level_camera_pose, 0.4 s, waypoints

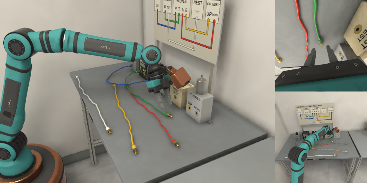R 109 499 855, 28 91 -31, 75 0 66, 36. Camera 558, -2 45 89, 100 4 0
R527625464528591469575500566036

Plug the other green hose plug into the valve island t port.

R527635464527591468576500565036
